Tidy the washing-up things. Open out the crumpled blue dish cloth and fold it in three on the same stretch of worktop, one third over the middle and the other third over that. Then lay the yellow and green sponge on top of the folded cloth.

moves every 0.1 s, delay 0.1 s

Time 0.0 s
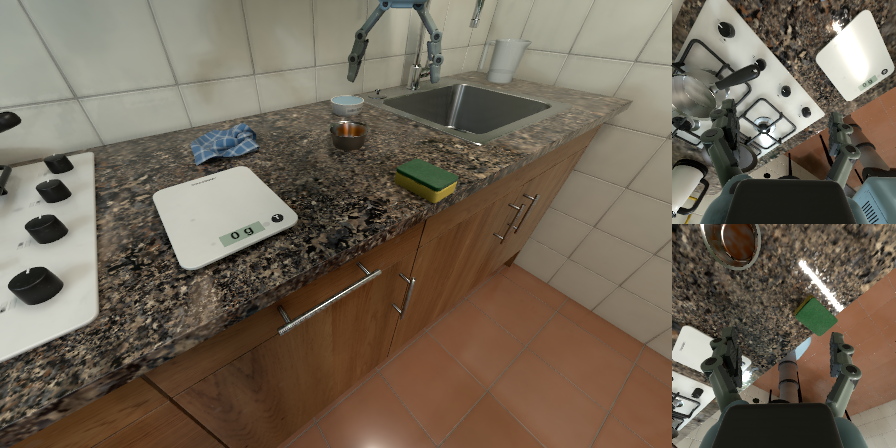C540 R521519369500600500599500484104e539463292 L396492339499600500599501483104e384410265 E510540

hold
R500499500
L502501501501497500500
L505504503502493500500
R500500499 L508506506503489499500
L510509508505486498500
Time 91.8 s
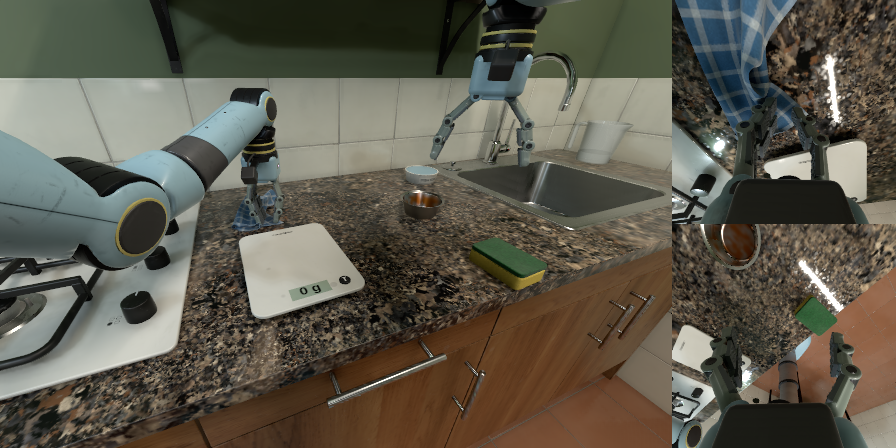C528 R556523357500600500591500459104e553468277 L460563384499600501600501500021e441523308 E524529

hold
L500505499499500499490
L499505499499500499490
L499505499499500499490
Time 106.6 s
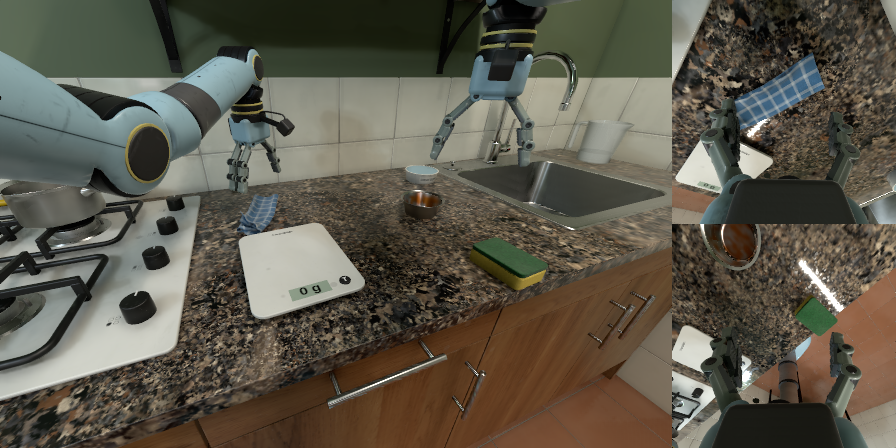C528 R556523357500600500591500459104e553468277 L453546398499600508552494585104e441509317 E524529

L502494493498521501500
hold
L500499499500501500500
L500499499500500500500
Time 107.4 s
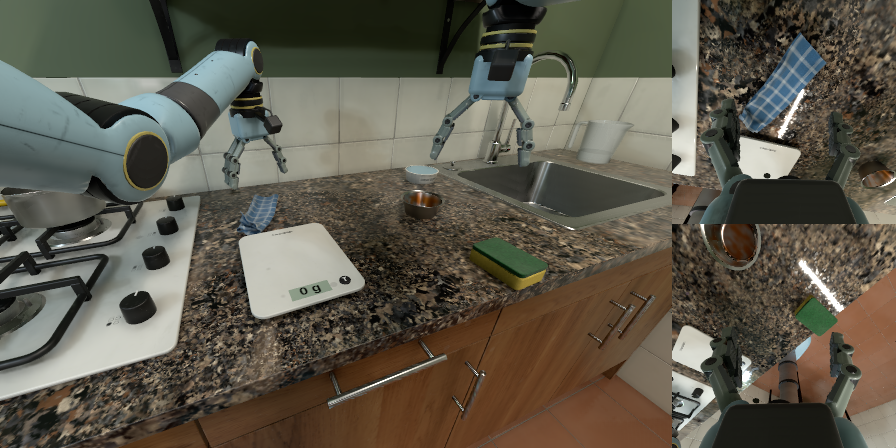C528 R556523357500600500591500459104e553468277 L454544395500600505574497568104e441510317 E524529

L498506493498490501500
L498505494497490501460
L498506493497491501460
L498506493498491501460
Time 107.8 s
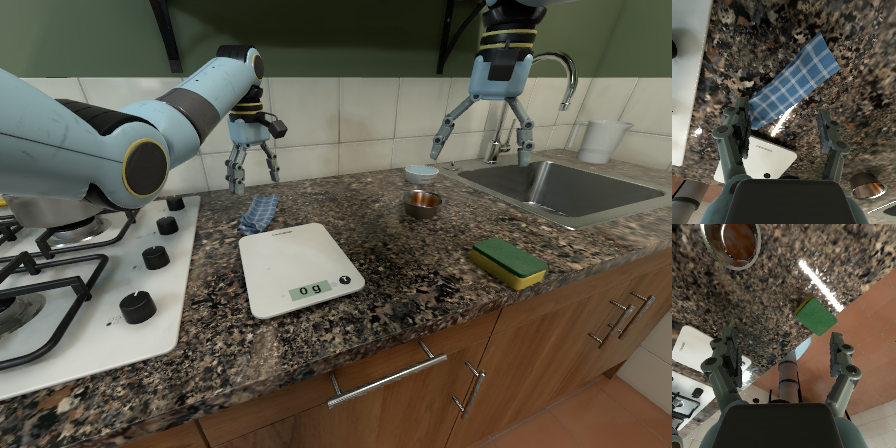C528 R556523357500600500591500459104e553468277 L453547392498600501563501578069e441512316 E524529

L498506493498490501460
L498505493497490501469
L498505493497491500500
L498505494499491500500
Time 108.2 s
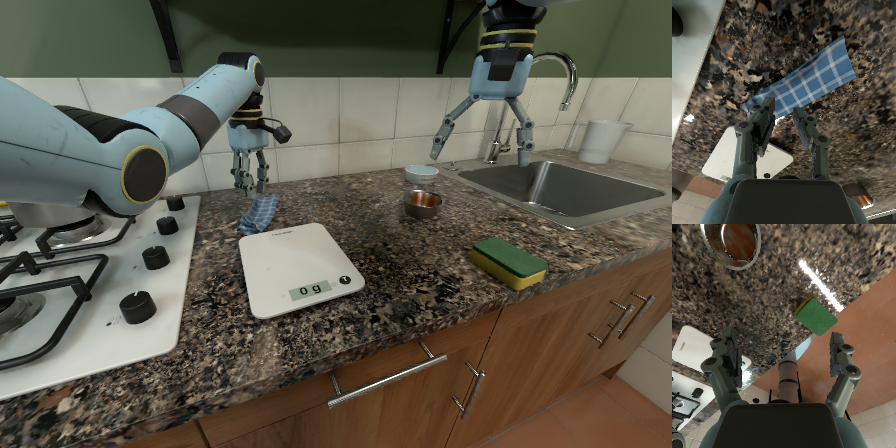C528 R556523357500600500591500459104e553468277 L452549389497600497552504585018e440513315 E524529

L498506494501490500500
L498506494500490501500
L498506495499491501500
L499513495497493500500
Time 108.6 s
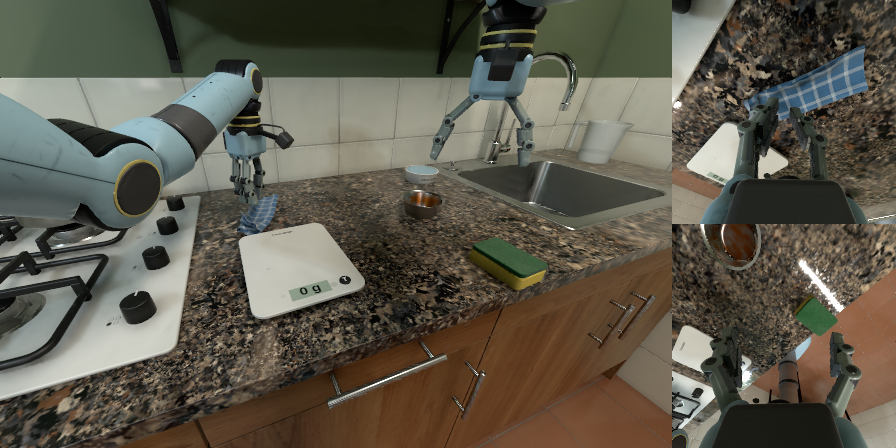C528 R556523357500600500591500459104e553468277 L452552387497600496539505592016e439516313 E524529

L499522495495496500500
L499524497
L500521499
L500513499500500500500
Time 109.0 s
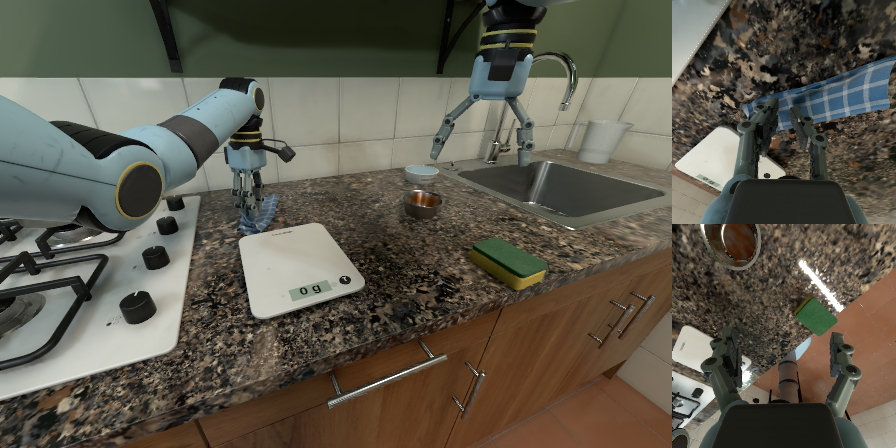C528 R556523357500600500591500459104e553468277 L451561385497600491533510594016e439517313 E524529

L500505499
hold
hold
hold
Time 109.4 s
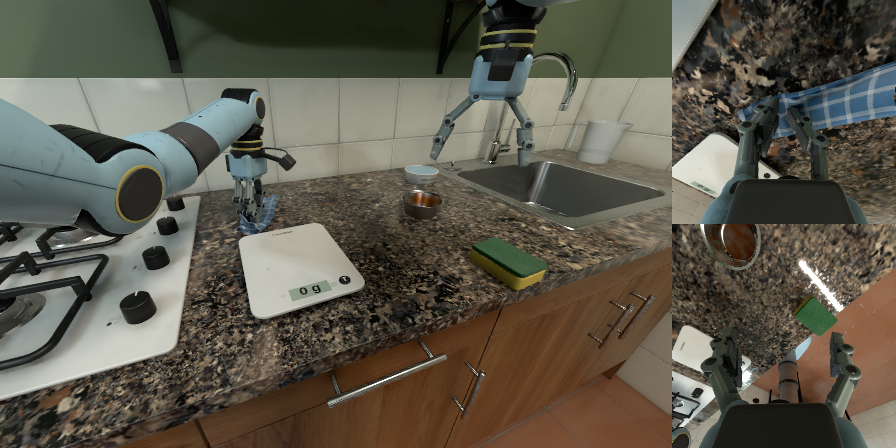C528 R556523357500600500591500459104e553468277 L451563386497600491533509594014e439517313 E524529

L497503493503500499540
L495504487506500498540
L494505485505500498540
L495505486502500499540
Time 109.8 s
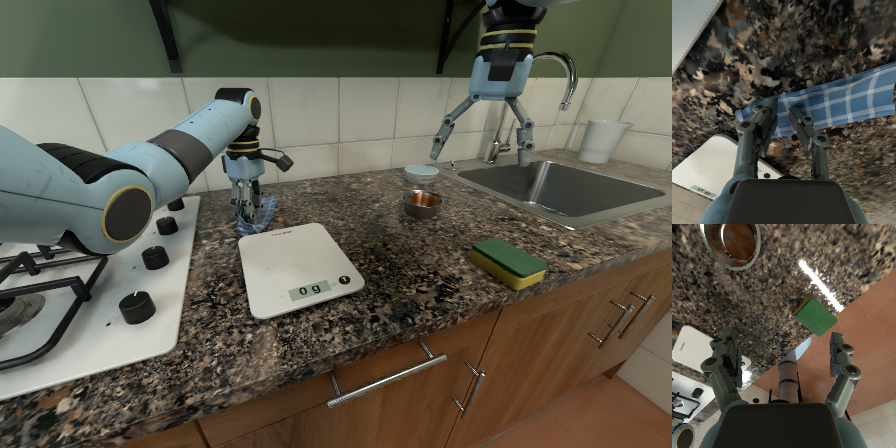C528 R556523357500600500591500459104e553468277 L450563383498600496533504594023e436522309 E524529

L496505489500500500540
L497505491
L498504494
L499501497500500500500
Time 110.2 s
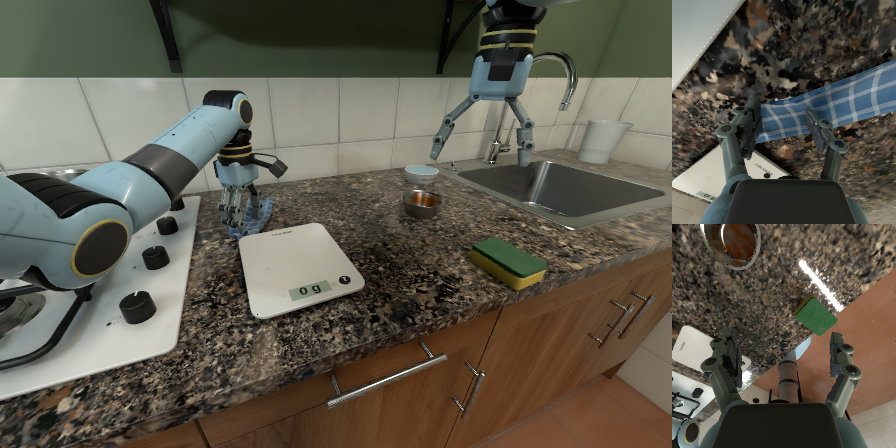C528 R556523357500600500591500459104e553468277 L449564379499600499533502594071e431527304 E524529

L499488499505500499500
L500474501511501499500
L505468504512508500500
L512470507509516501500
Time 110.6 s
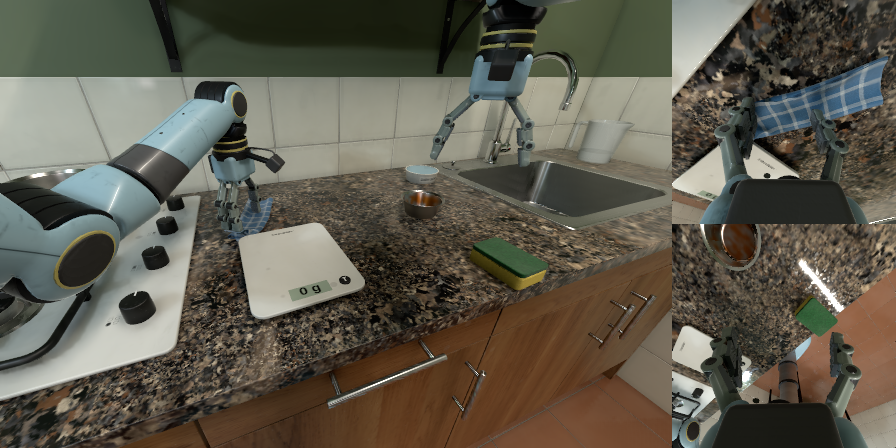C528 R556523357500600500591500459104e553468277 L449559379500600507533494594076e428529302 E524529

L519475511507523502500
L523478513505528503500
L524480512504530504500
L523481511504528504500
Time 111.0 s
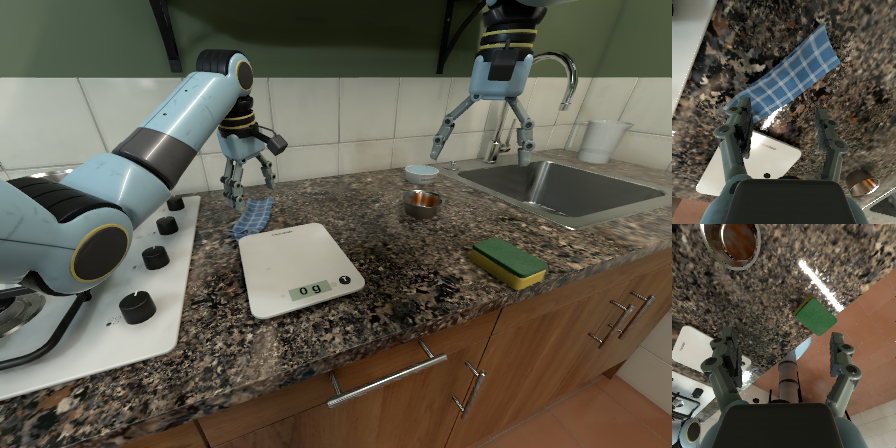C528 R556523357500600500591500459104e553468277 L456548383501598518562485577078e433527305 E524529

L514488507503518502500
L505495502
hold
hold
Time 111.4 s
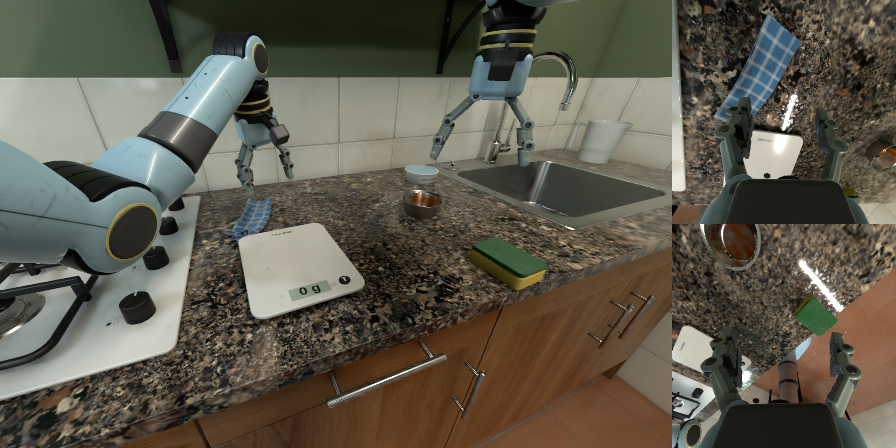C528 R556523357500600500591500459104e553468277 L462542386503598521581486557078e439524307 E524529

L494505501498507501460
L488510503495514503460
L485512504494516503460
L486511504494516502460
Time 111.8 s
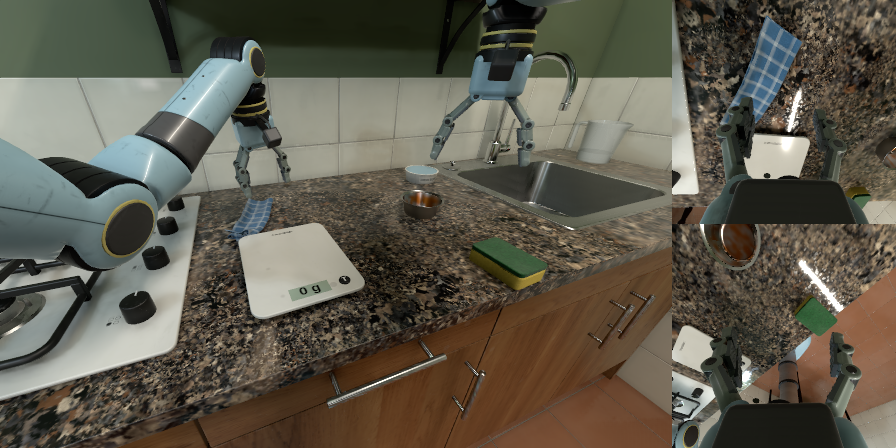C528 R556523357500600500591500459104e553468277 L459545387503599515588490546063e437522309 E524529

L486511503494516502470
L486511503494516503500
L487511503494516503500
L488513503495515503500
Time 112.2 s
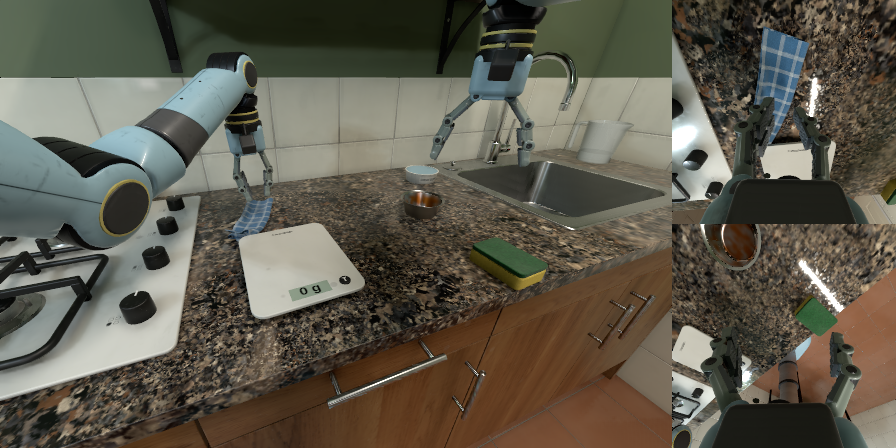C528 R556523357500600500591500459104e553468277 L453551389502600505597497524026e436518312 E524529

L491518502497511502500
L495524501498506501500
L498523500
L500518501
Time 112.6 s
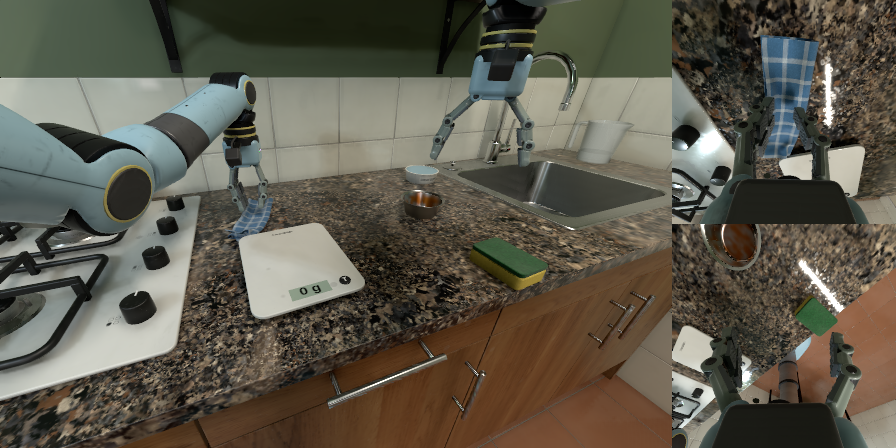C528 R556523357500600500591500459104e553468277 L449558390500600500599500510026e437517313 E524529

L507510505
L513503510
L517503514
L517503515
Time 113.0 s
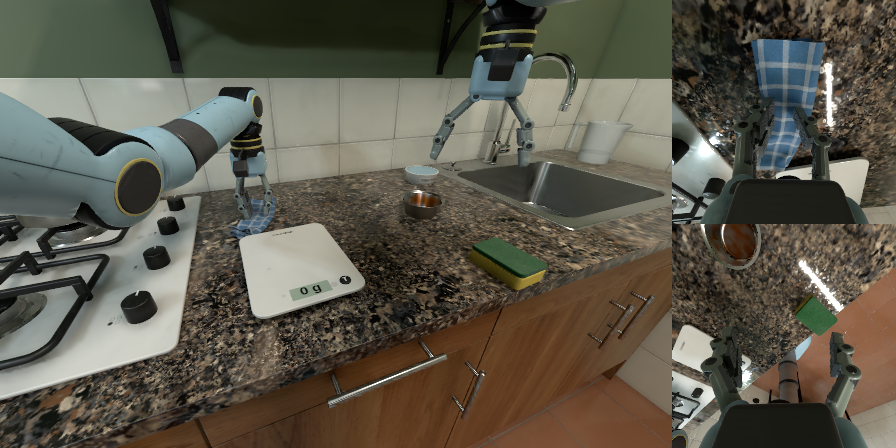C528 R556523357500600500591500459104e553468277 L452563393500600500600500510027e440515315 E524529

L517503514
L516500513501500500500
L511488508
L505474502501501500500
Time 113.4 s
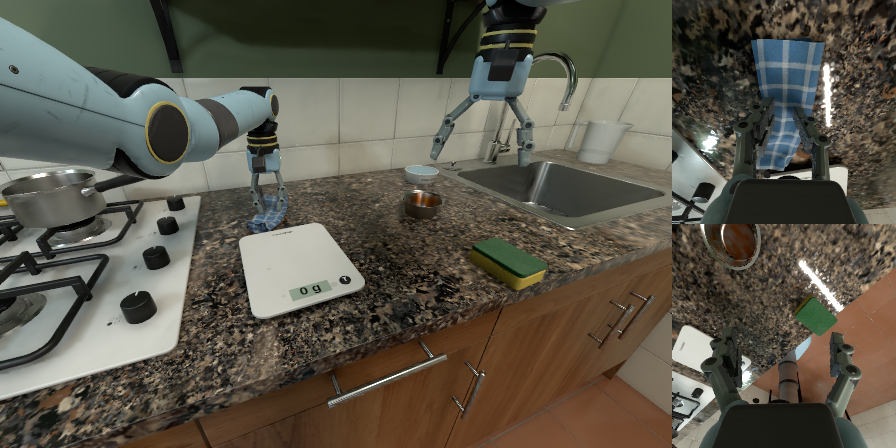C528 R556523357500600500591500459104e553468277 L459562399500600500599500510026e448503320 E524529

L507467495502509500500
L512468488503517500500
L517471483504524500500
L518474482504526500500
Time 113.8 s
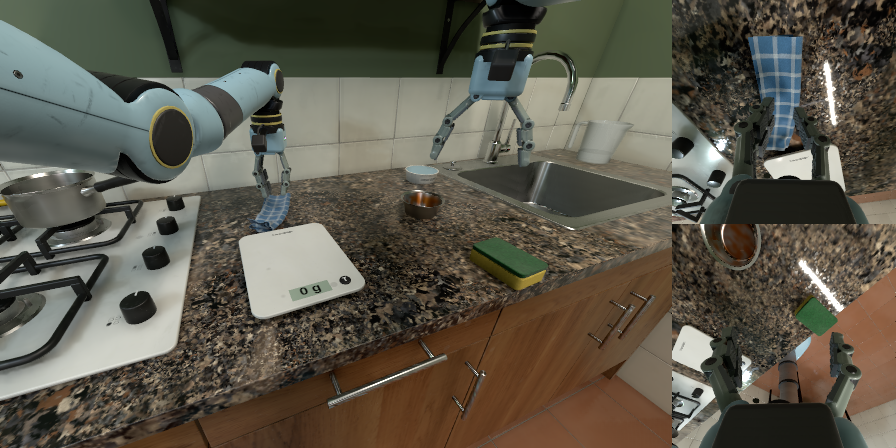C528 R556523357500600500591500459104e553468277 L463549396500600504600500492026e448510317 E524529

L512484487503517500500
hold
hold
hold
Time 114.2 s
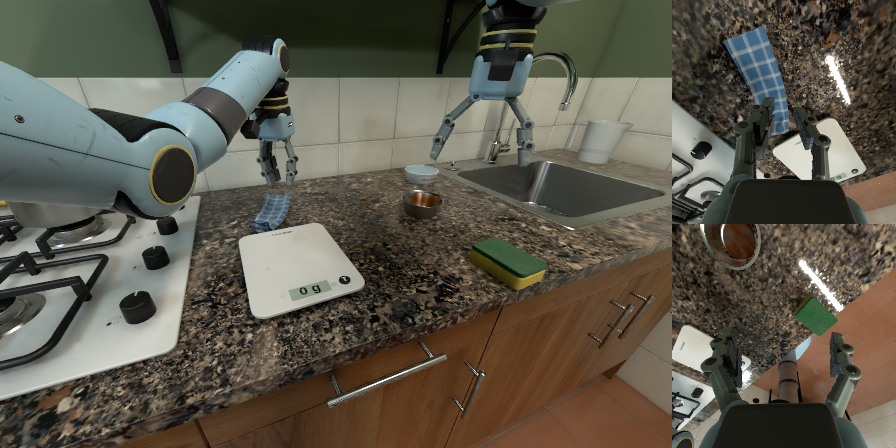C528 R556523357500600500591500459104e553468277 L467543392501600508596502472026e448513315 E524529

R519500499501502500500e510511501 L521499491500513498540
R537501498501505500500e519513498 L541498482501527497540
R546503496501506500500 L551498478502531497540
R545503495501506500500 L550498479502531497540
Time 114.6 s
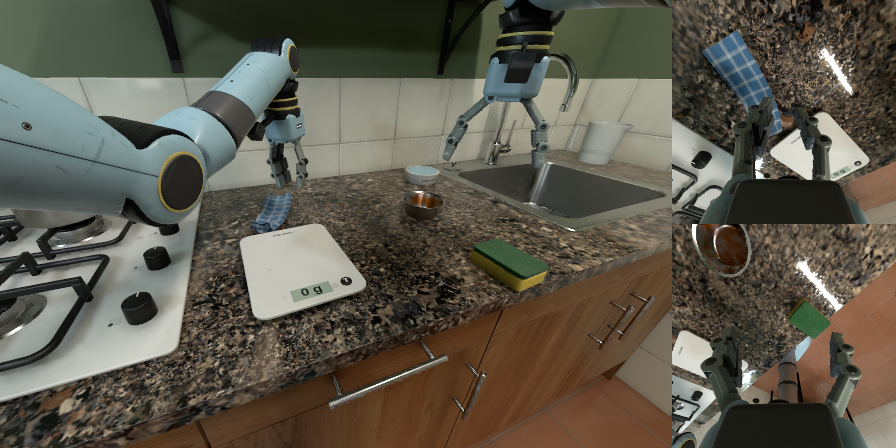C528 R564523356500600501590500456104e557471277 L476543388505600508589499454035e453515312 E524529

R543501494501506499500 L547499480502531497540
R543501493501505499500 L547499479502531497531
R543502491500505499500 L548498479502531497500
R544502490500506499500 L548498479502531497500
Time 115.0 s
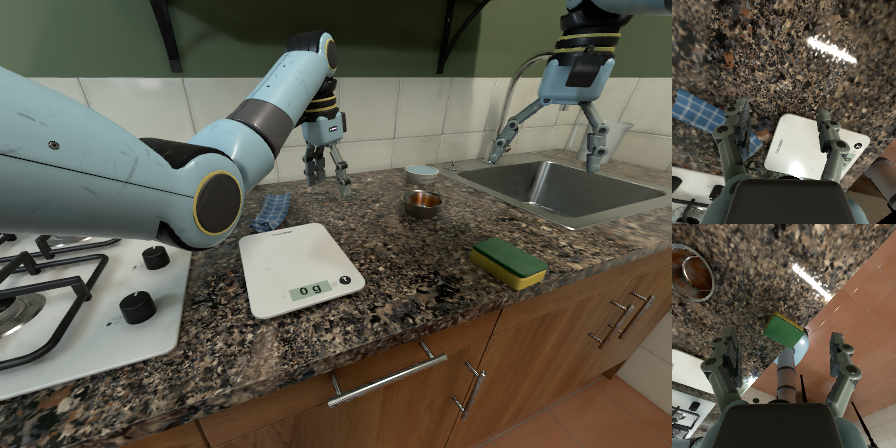C528 R583524354501600502586500449104e567475275 L498543380512599507558499419089e464518307 E524529

R543501489501506499500 L547500479502530497500
R543501488501505499500 L546501479502530496500
R544502486501505498500 L544502480502530495500
R544501484502506498500 L542502481503530494500
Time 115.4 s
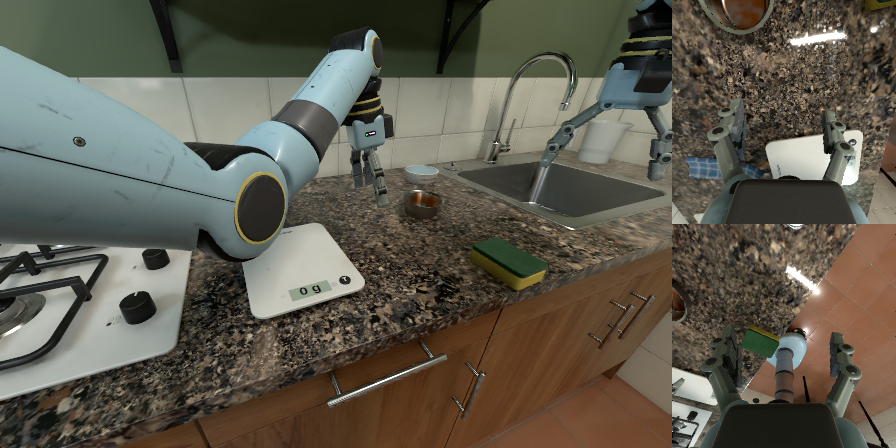C528 R602525349502600502581500442104e576475273 L518543371519598503515500401092e475518303 E524529

R544503482502506497500 L541504481503530493500
R544503481501505497500 L541505480503530492500
R542502479501505497500 L540505480503530492500
R541501476501505496500 L540504480503530493500
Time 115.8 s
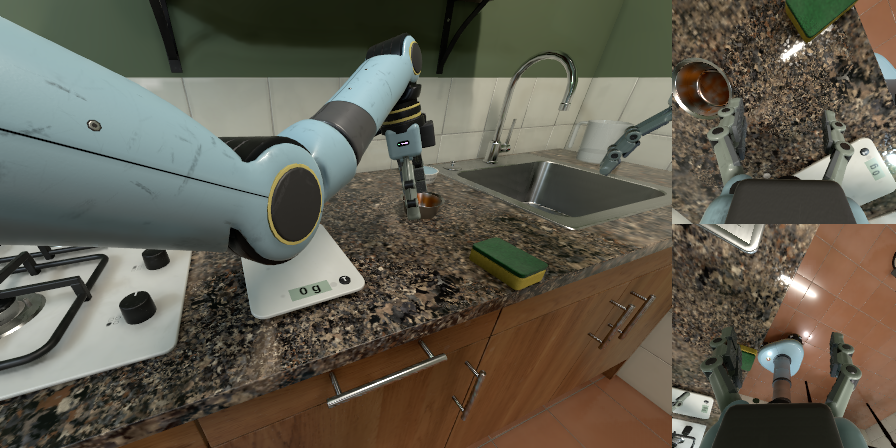C528 R621526342505600505576499435104e585483268 L537545363528596496469505405092e483515299 E524529

R541501474501505495500 L540505481503530493500
R540500472501504495500 L540505481503529493500
R538499471500504495500 L539505481503529493500
R534499471499504495500 L537504482503528493500
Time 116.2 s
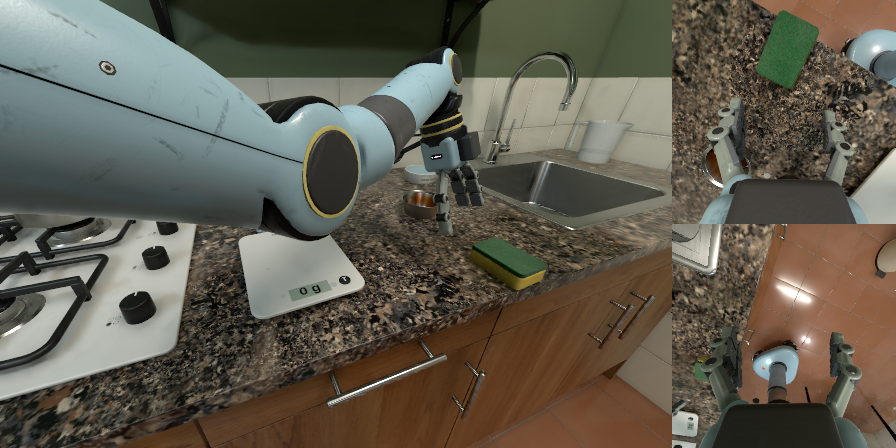C528 R639527331512599506571496430104e594492261 L555548354533593485431513429092e490508298 E524529

R521499482 L522502489502517495500
R507499494500501499500 L507500497
hold
hold
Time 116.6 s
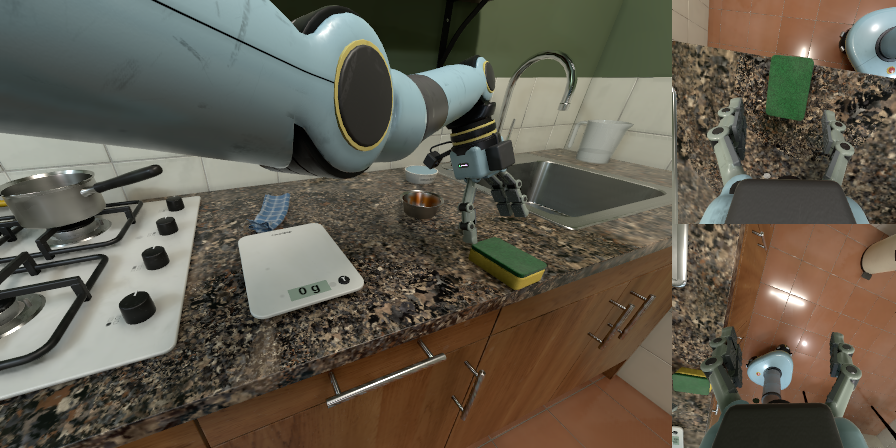C528 R649527323516599506568493427104e598496257 L565549349534592478416520450092e495498300 E524529

hold
hold
hold
R499499499
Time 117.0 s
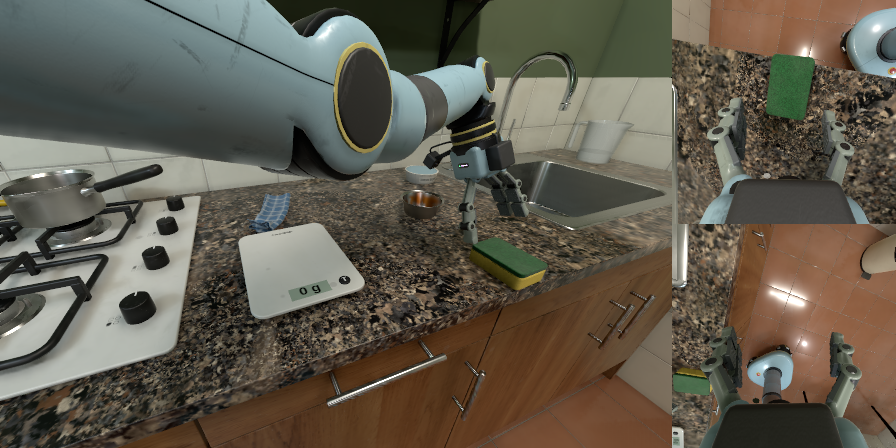C528 R649527323516599505568493427104e598495257 L565549349534591479416520450092e495499300 E524529

R500499498
hold
hold
hold
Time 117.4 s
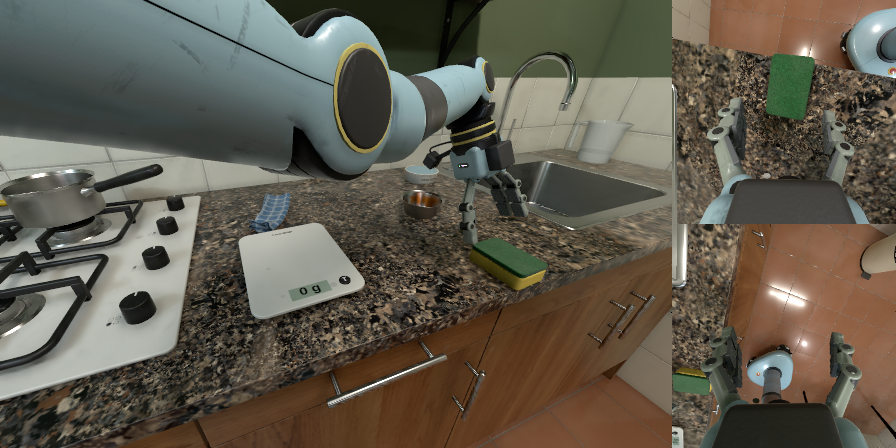C528 R649527323516599505568493427104e598496257 L565549350534591479416520449092e495499300 E524529

L502508496500501500500
L505517492
L507520491
L506518492
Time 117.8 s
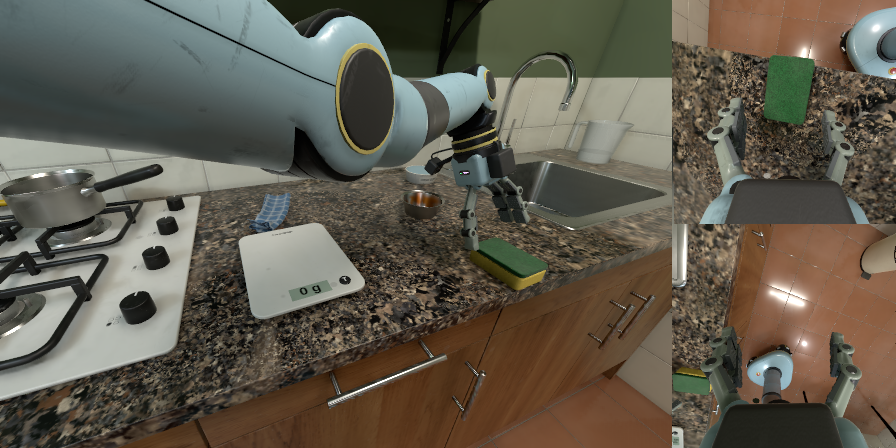C528 R649527323516599505568493427104e598496257 L566553348534591478416520450092e495499299 E524529

R499499500 L504514494
L503511495
L503505497
L501502499
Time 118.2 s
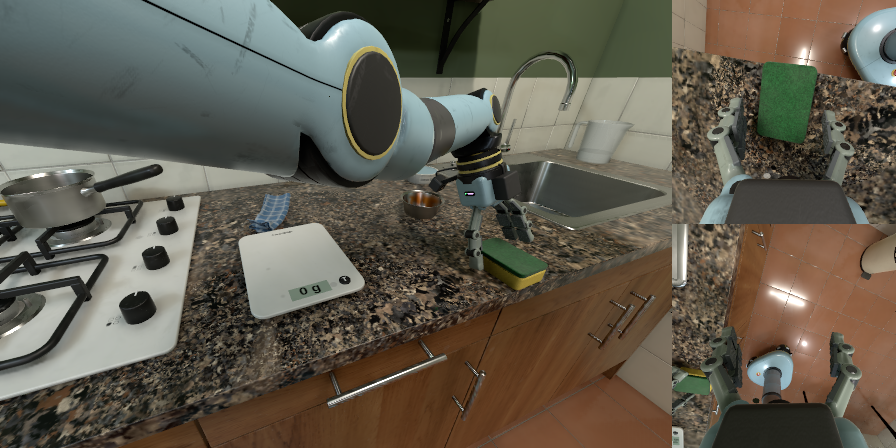C528 R649527323516599505568493427104e598496257 L568560345534591478416520450092e496499298 E524529

hold
hold
L500499500501500500460
hold
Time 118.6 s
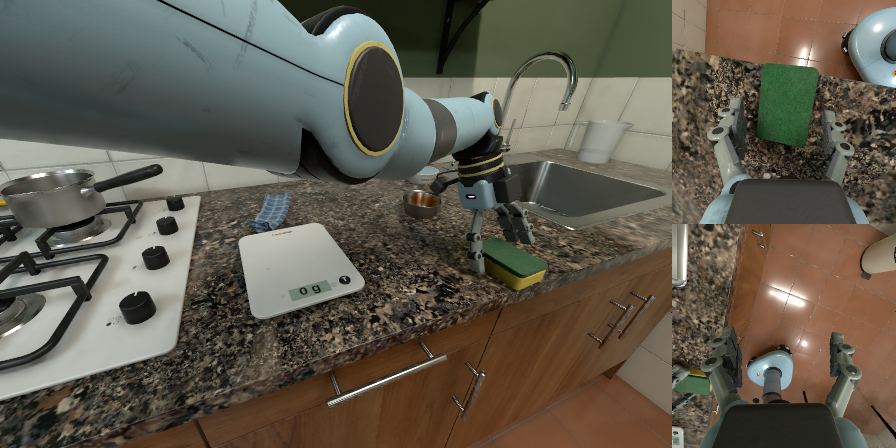C528 R649527323516599505568493427104e598496257 L569561345534591478416520450092e496499298 E524529

L500499499
hold
hold
hold
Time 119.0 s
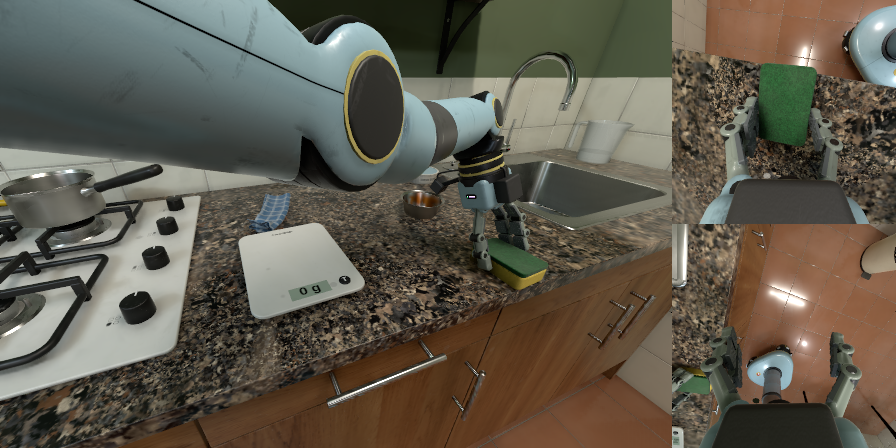C528 R649527323516599505568493427104e598496257 L569561345534592479416520450058e496500298 E524529

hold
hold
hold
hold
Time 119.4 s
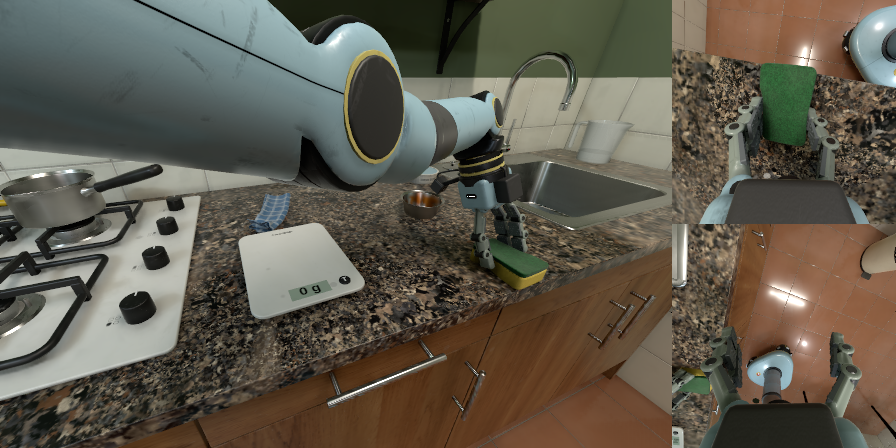C528 R649527323516599505568493427104e598496257 L569560345534592479416520450053e496500298 E524529

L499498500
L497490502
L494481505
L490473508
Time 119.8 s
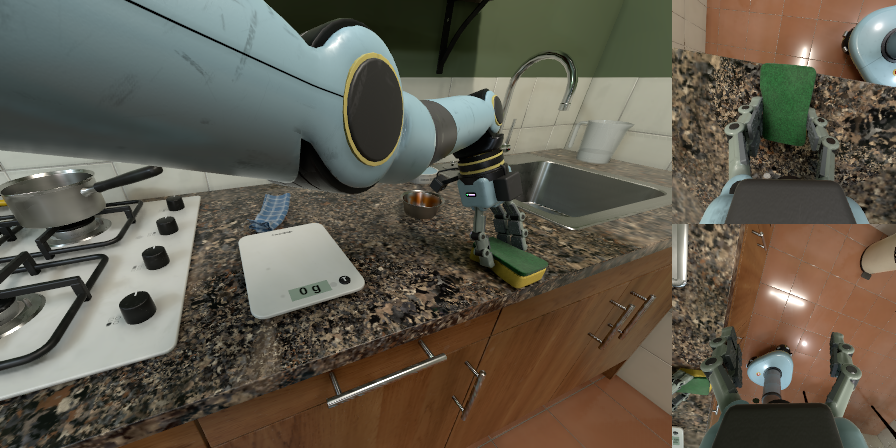C528 R649527323516599505568493427104e598496257 L568559345534592479416520450053e496501297 E524529

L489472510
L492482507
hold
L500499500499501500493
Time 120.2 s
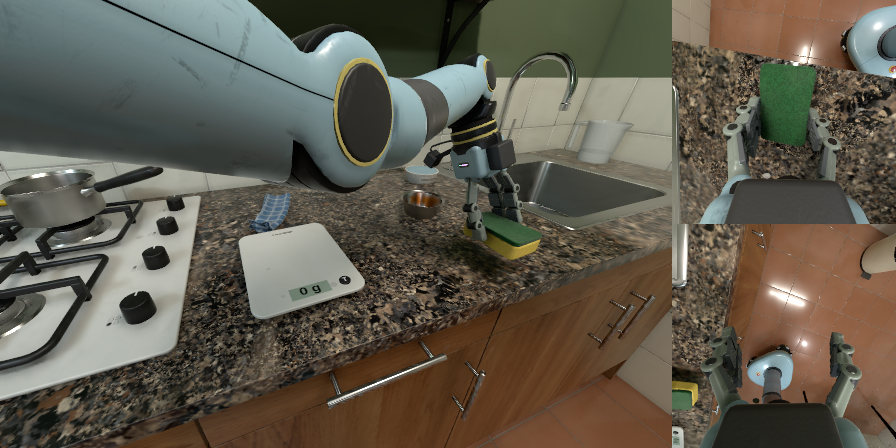C528 R649527323516599505568493427104e598496257 L564549349534592479416520450057e495501299 E524529

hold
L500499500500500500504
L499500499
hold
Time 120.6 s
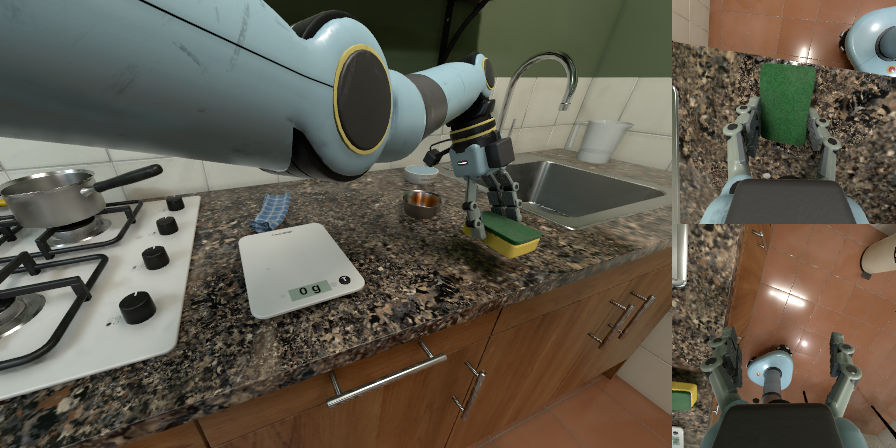C528 R649527323516599505568493427104e598496257 L564549349534591478415520451057e495499300 E524529

hold
hold
L485497508500488500500
L469495515500475500500
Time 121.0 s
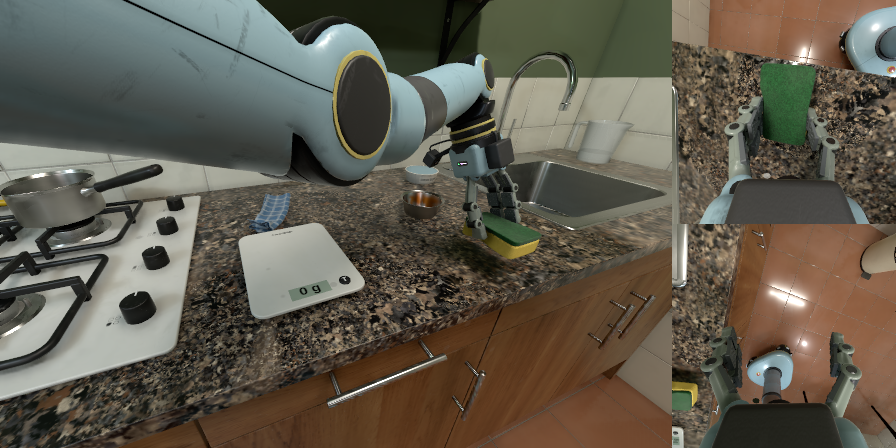C528 R649527323516599505568493427104e598496257 L564548349534592479416520449053e493504298 E524529

L459496518500470500500
L458496518499469500500
L458496519499469500500
L458496520499469501500
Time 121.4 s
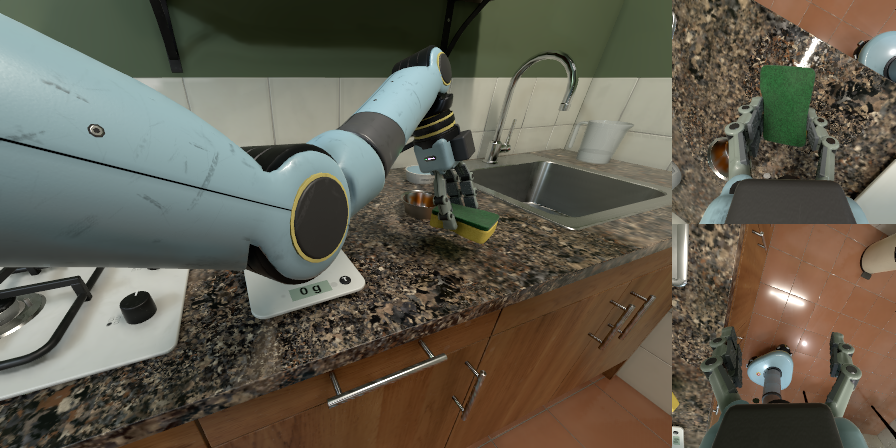C528 R649526323516599505568493427104e598496257 L549546356540591495442521421052e486518294 E524529

L457496520499468501500
L457496520500468500500
L457496519500468500500
L456496519500468501500
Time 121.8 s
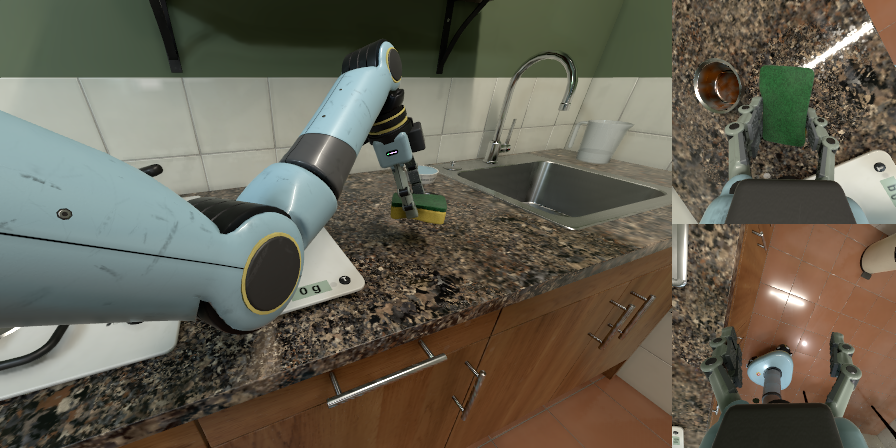C528 R649527323516599505568493427104e598496257 L529544366538591516491520403052e475529292 E524529

L456498519500468501500
L457499518499468500500
L458500518500468500500
L458501517500468501500
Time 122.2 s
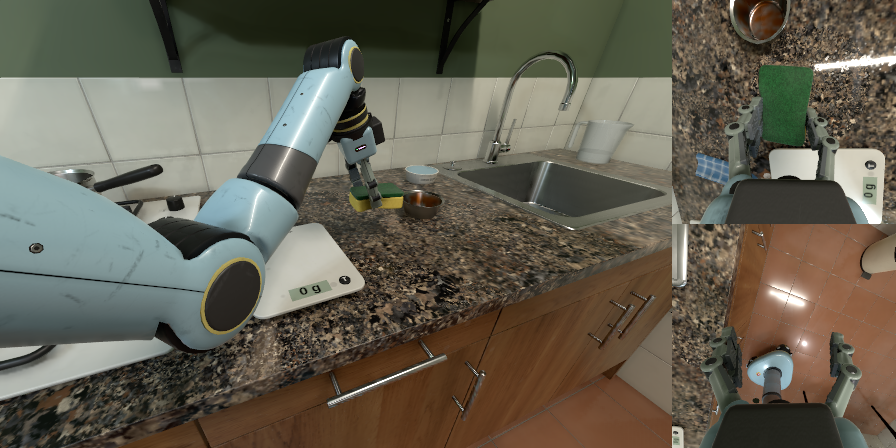C528 R649527323516599505568493427104e598496257 L510543374527591531537520409052e466532293 E524529

L457502516500468501500
L457501516500468501500
L458501516500469500500
L458501516500469500500
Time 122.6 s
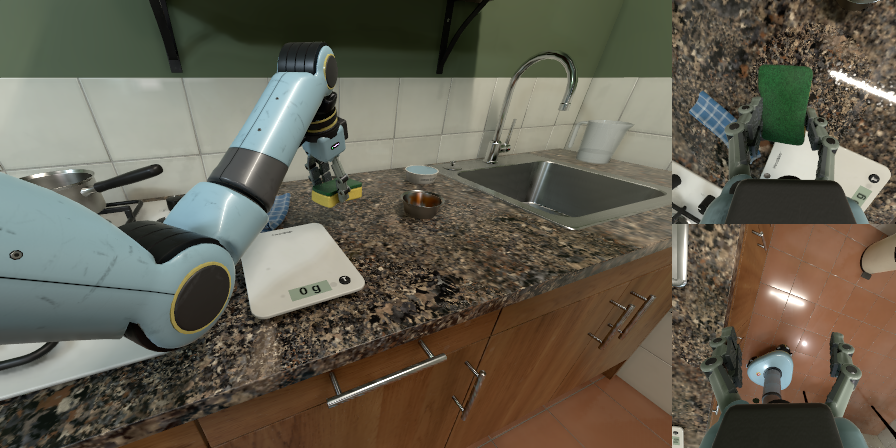C528 R649527323516599505568493427104e598496257 L494544380511592539571520432052e461533295 E524529

L458502516500469501500
L457504515500469501500
L455508514500470501500
L453513514500471500500
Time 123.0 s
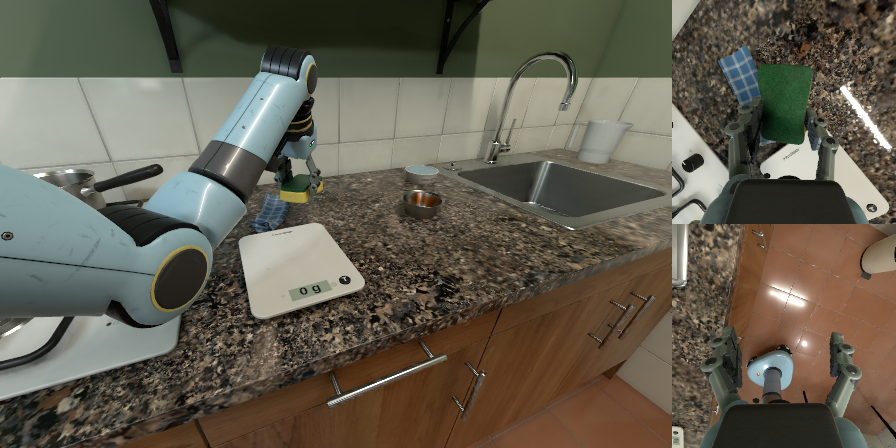C528 R649527323516599505568493427104e598496257 L476545387493592539594520472052e454531299 E524529

L462520512500479500500
L476525509501489500500
L490523504501496501500
L498517501
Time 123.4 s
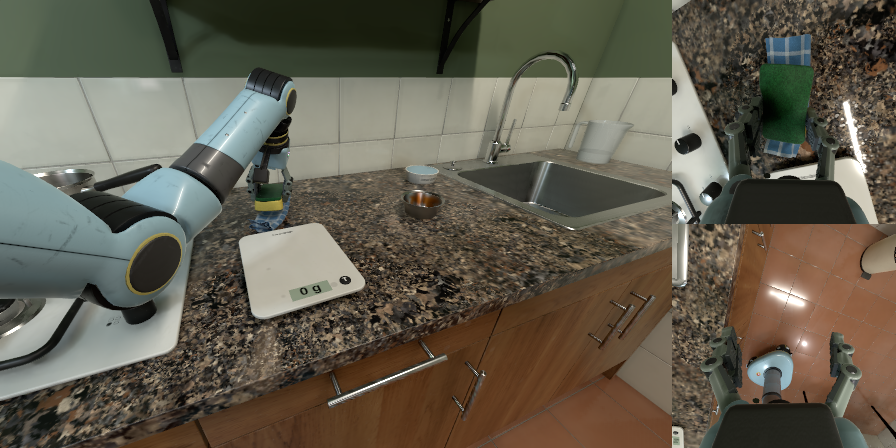C528 R649527323516599505568493427104e598496257 L460554392481592535598520503052e446530302 E524529

L501509499
L500503499
hold
hold
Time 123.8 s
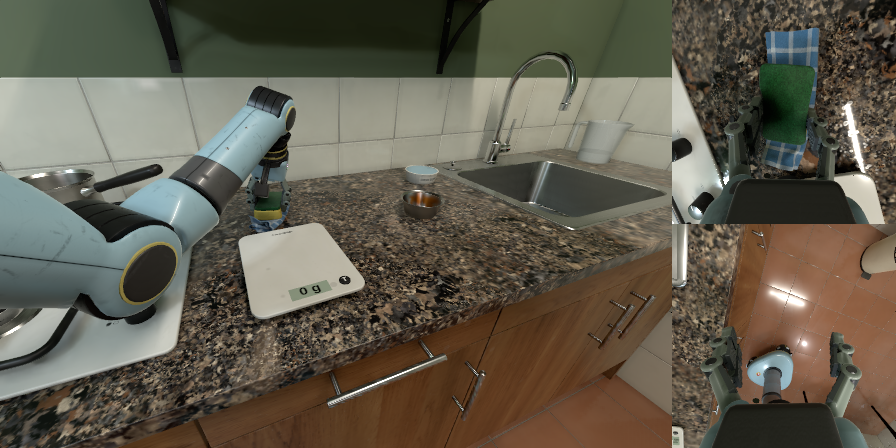C528 R649527323516599505568493427104e598496257 L459558393480591535598520504052e446531301 E524529

hold
hold
L500500499500500500532
hold
